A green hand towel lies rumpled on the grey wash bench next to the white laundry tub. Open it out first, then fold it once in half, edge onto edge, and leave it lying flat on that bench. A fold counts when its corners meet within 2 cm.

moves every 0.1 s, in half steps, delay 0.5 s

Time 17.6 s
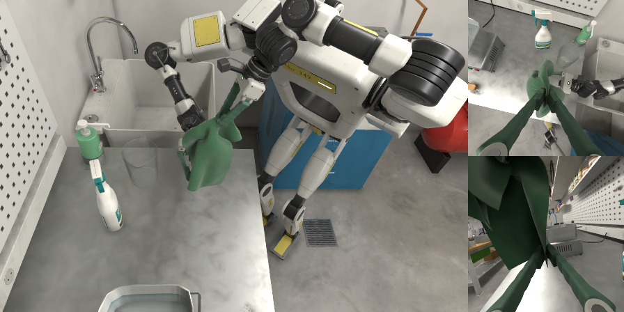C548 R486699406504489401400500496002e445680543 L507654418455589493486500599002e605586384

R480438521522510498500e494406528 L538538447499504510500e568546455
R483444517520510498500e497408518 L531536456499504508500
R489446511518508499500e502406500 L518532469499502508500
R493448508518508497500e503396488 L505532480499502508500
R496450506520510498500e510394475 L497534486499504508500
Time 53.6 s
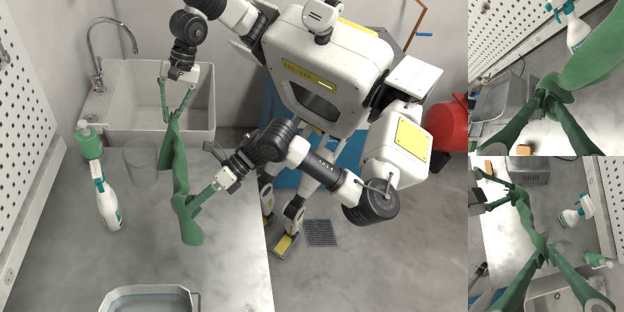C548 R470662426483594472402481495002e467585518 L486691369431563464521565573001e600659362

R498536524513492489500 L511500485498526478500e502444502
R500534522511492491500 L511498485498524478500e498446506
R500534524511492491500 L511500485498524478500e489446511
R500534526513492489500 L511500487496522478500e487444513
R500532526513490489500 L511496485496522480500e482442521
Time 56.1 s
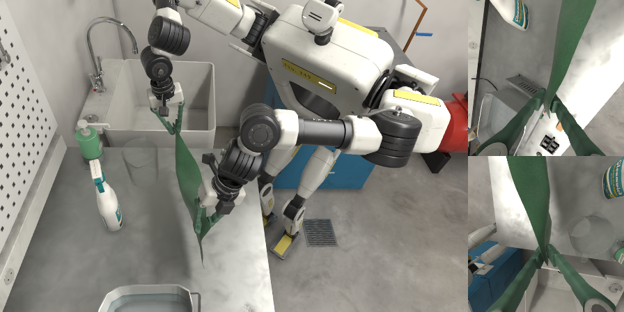C548 R470690446513599504405514471002e458599515 L496689356467594490590535528001e593615371

hold
hold
hold
hold
hold
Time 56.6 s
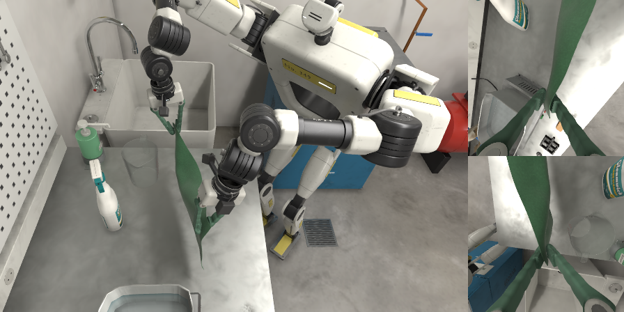C548 R470690446513599504405514471002e458599515 L496689356467594490590535528001e593615371

hold
hold
hold
hold
hold
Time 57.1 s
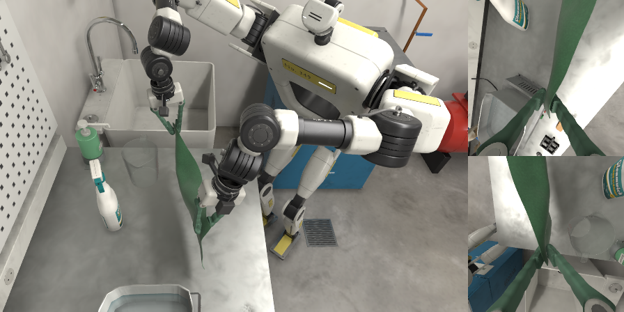C548 R470690446513599504405514471002e458599515 L496689356467594490590535528001e593615371

hold
hold
hold
hold
hold
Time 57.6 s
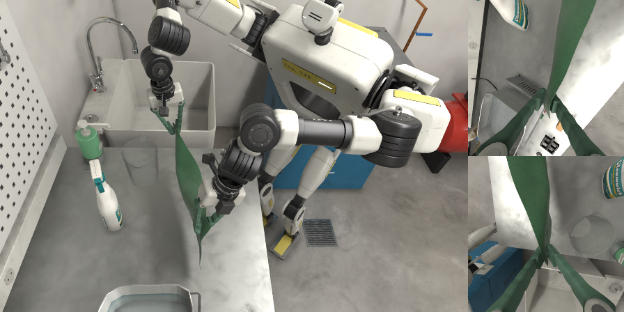C548 R470690446513599504405514471002e458599515 L496689356467594490590535528001e593615371

Re496506500
Re490516499
Re486524497
R500502500 L500506500
R502508502500500502500 L502512498
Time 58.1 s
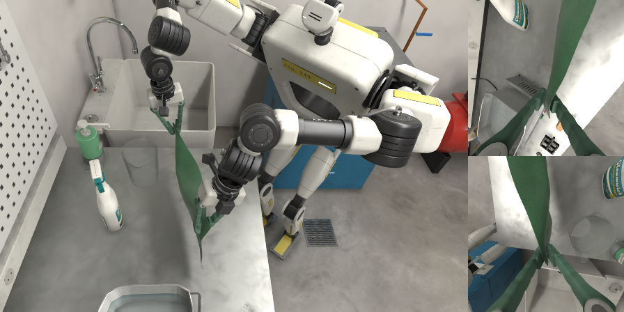C548 R470690446513599504405514471002e458599515 L496689356467594490590535528001e593615371

R504518504e500498506 L506524496498500500500
R505528508500500504500e501492508 L510538497498500502500
R511534511498500506500e499496510 L516548499498500502500
R523536512495500508500 L526550500496498504500
R535534517495500510500 L540544505494498504500
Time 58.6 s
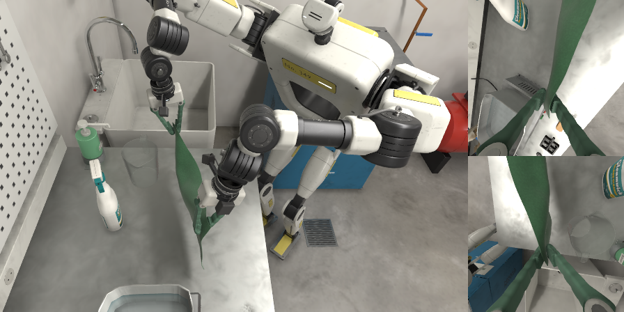C548 R470690446513599504405513471002e456602515 L496691356467594490590534528001e594616371

R547526518497500512500 L551532512496498504500
R559522518497500512500 L559524516496498504500
R563522519495500514500 L565524519494498506500
R563526521495498514500e514494473 L565528519492498505500e562508479
R561534521497498516500e523490458 L563534519492498503500
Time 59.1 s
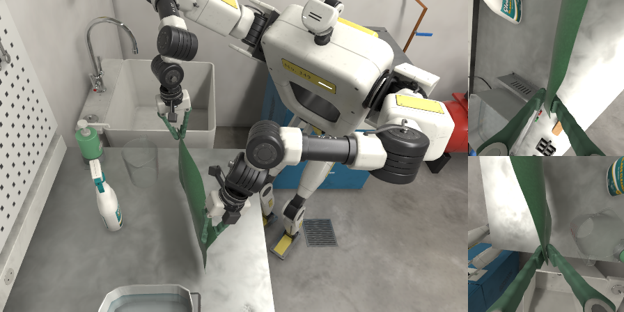C548 R475699449506600502404506471002e455603517 L502703356465593486588538528001e601622364

R559540518495500516500 L559538516494498504500
R555548516495500516500 L557546516494498506500
R551554514497500514500 L553548514494498506500
R547558514497500512500 L549550514494498504500
R545562513495500512500 L545550513494498504500
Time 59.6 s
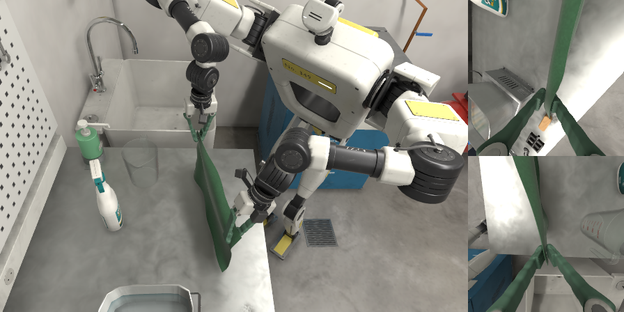C548 R492707455492600497405491471002e458602510 L519710361460589478585544527001e617626357

R543564515497500510500 L543552513
R541562513497500508500 L541552513496498502500e519528491
R539560511497500508500 L539554511496498502500e516532495
R535554511497500508500e549552432 L535552511496500502500e518534495
R529546510e544548445 L531546510498500502500e519532493
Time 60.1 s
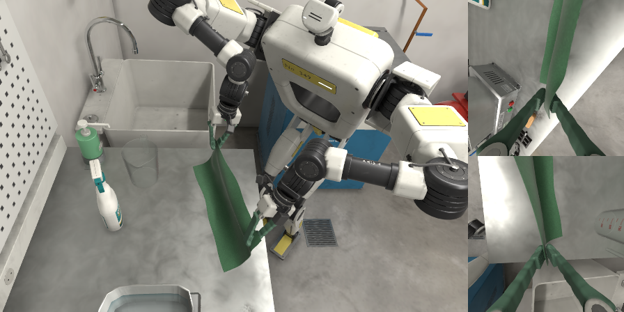C548 R506722459478597493407477472002e467607489 L533723365457586472583550526001e627634353

R523536508498500504500e533540462 L525536508498500502500e518528497
R514522505e520534475 L516522505e510518499
R508512503e507526486 L508512503e506510498
R502504500 Le502502500
R500502500 L500502500
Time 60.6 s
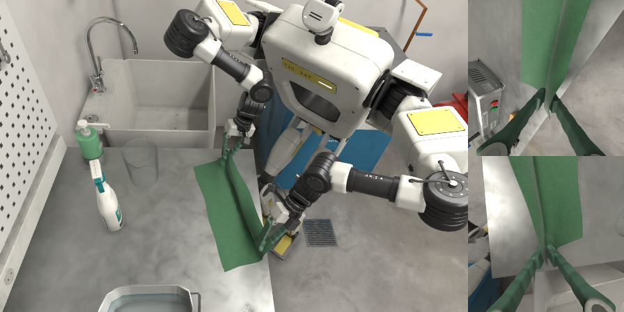C548 R516738462472596492408471473002e481621470 L544737368456584469581552525001e632643351

hold
hold
hold
hold
R498500500500500502500
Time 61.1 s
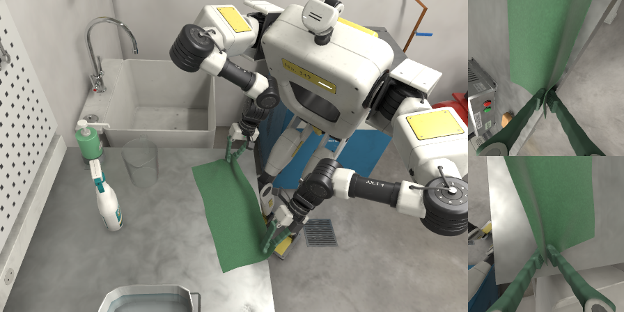C548 R518741463471595491409470473002e483626467 L546741369455584468581553525001e634646351

hold
R498494500502500498500 L498496498
R494486498502498496500e487472517 L492490497500500498500
R486472493505500490500e461460541 L483478493503500492500
R479460488507500484500e435460567 L475468488503500486500
R465458483509500481500 L463466485505500482500
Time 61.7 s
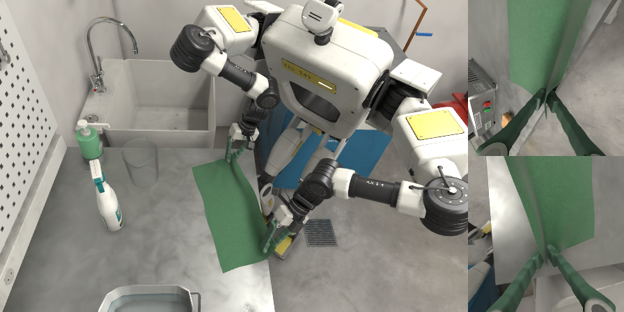C548 R518741463470595491409469473002e483626466 L546741369455584468581553525001e634646351

R451462478512500479500 L455470481506500478500
R444476474512500477500 L450480478506500478500
R440492471512500477500 L446494478506498478500
R440510475512500479500 L448510478505498480500
R446522476509500481500e469528534 L453518480505500482500
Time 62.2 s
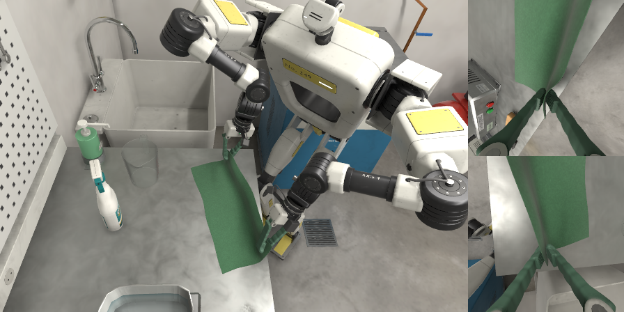C548 R513733460481598496406480471002e470617480 L540735367463588471585545526001e626639353

R453530480507500483500e480526521 L465524485503500484500
R459532485507500486500 L475526490503500486500
R469532488505500488500 L482526495503500490500
R475530490505500490500 L488524497503500492500
R482524495502500494500 L492518497500500494500
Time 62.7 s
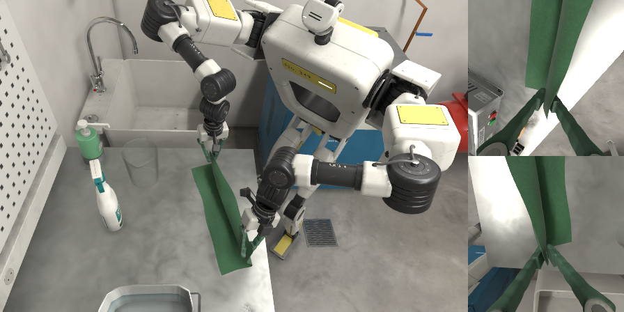C548 R497732453502600508405504470002e456622498 L526734361481595477592525529001e606636359

R490514497502500496500 L494510498500500496500
R496508500 L498504500
hold
R500500498
hold
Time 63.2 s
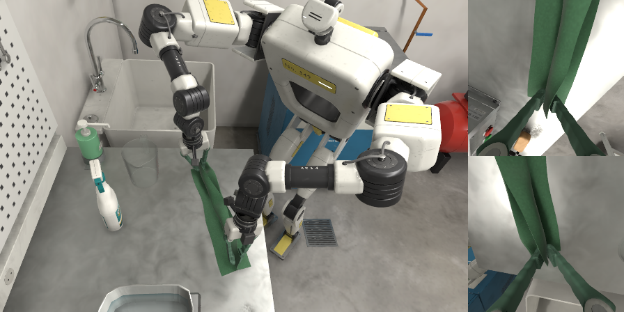C548 R489740450513598513406516471002e453628499 L522741359491597479594515530001e595639364

hold
hold
hold
hold
hold
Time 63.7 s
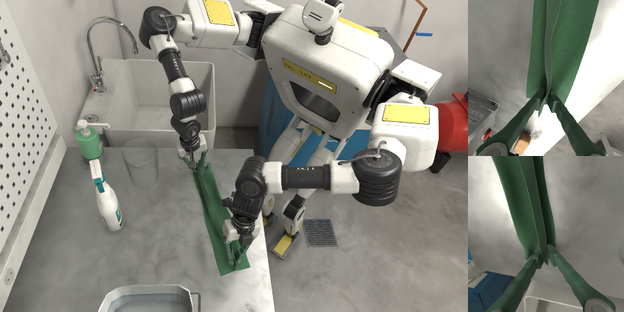C548 R488741450514598514406517471002e453629498 L521741359492597479594515530001e594640365

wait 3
R508494503
R520486505
R531480508
R541476511
R547480512
R543490509e505492490
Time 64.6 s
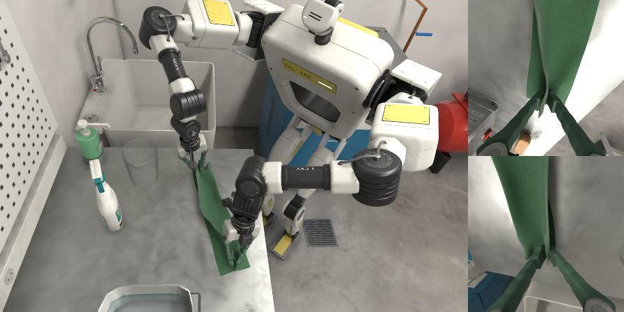C548 R489741450514598514406517471002e453629498 L521741359491597479594515530001e594640365

R520500504e502496494
R492506495500500498500e498502502
R473514490e496508502 Le498496500
R463520485
R469522490
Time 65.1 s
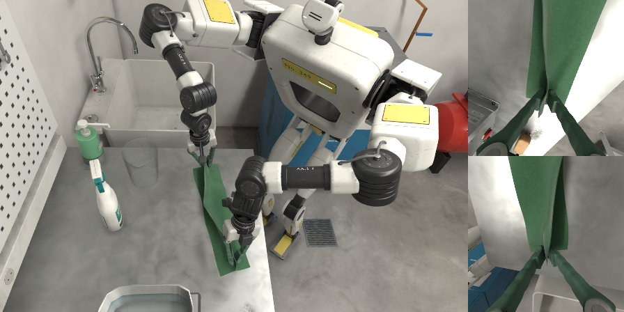C548 R499736452513598513406517471002e454626497 L521741359492597479594515530001e594640365

R480520495
R490512497
hold
hold
hold
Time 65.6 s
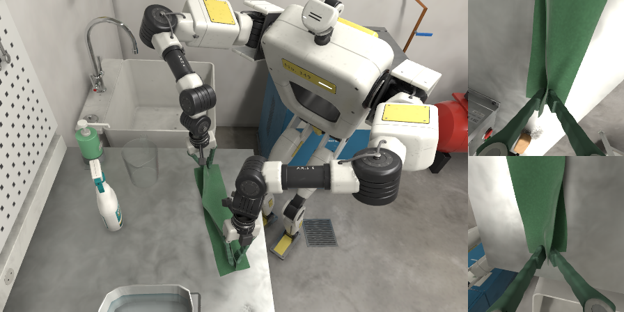C548 R494739450514598514406518471002e454629497 L521741359491597479594515530001e594639365

R500500500500500500514 L500502498500500498514
hold
L500500500
hold
hold
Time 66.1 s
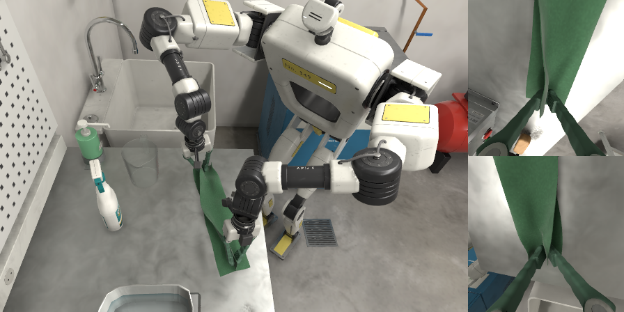C548 R493741450514598513406517471002e454630497 L521741359491597479594515530001e594639365

R496500498 L496500500
R490500497500500500507 L488498497500502500507
R484498495 L480498495
R478496494500500500516 L475496492500500500509
R475490492 L469492490
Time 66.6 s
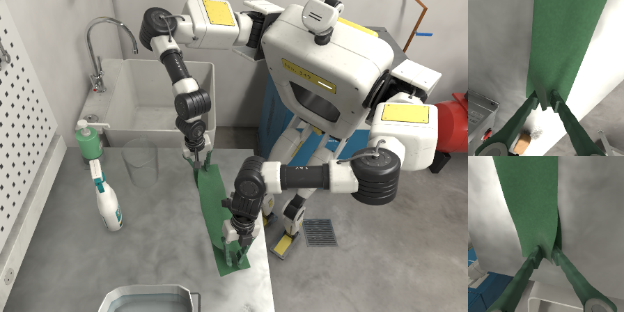C548 R493741450514598513406517471016e454630497 L521741359492598479594514530016e593639365

R475484492500500500510 L467484489500500502511
R482474495 L475472492e483474515
R492460499500500500511 L488460495500500500511e491454515
R508444507 L510444499e510450501
R523436516500500500507 L530434500500500500507e533442488
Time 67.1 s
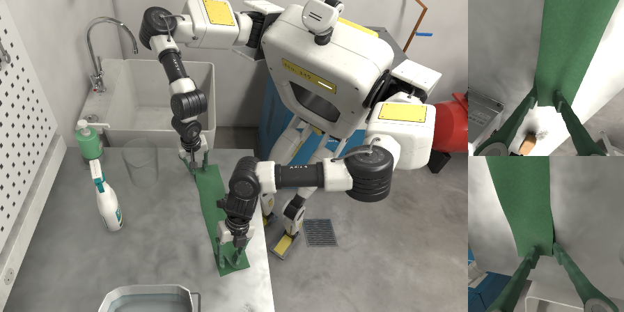C548 R488740448514598513406517471032e453629498 L516740357492598480595514530031e589639368

R536434525e504456520 L548434502e547432486
R542432527500500500503 L556432500500500500503e555428486
R540444527 L558444500e557444484
R534456527 L550456502e551460486
R525468518 L534468501e535472493
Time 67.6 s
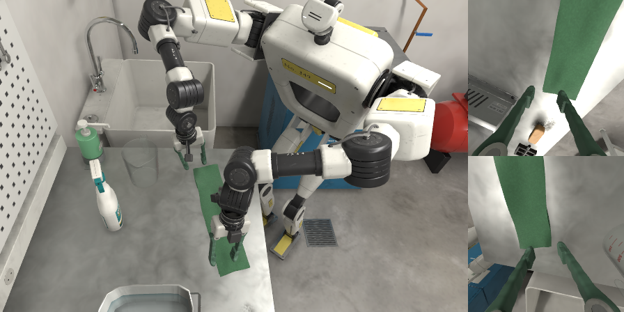C548 R488728449514598513406518471056e453621502 L515728356492598479594514530055e590628370

R515480511 L522482500e518480499
L510492501e506488502
R500498502502500500500 Le500494502
hold
hold
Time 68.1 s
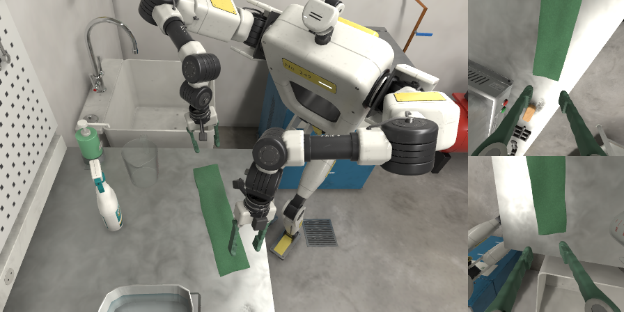C548 R497713456514598512406517471059e454612507 L529714357491597479594515529058e603614366

hold
hold
hold
hold
hold
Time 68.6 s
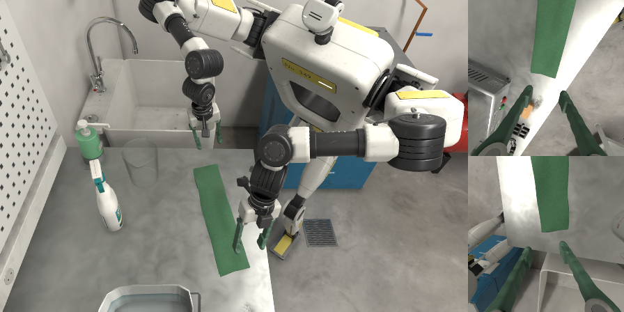C548 R498712457514598514406517471059e455611507 L530713357492598479594514530058e604612366

hold
hold
hold
hold
hold
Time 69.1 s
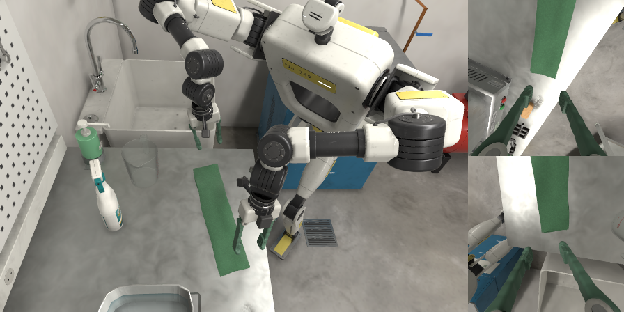C548 R498712457514598514406517471059e455611507 L530713357492598479594514530058e604612366

hold
hold
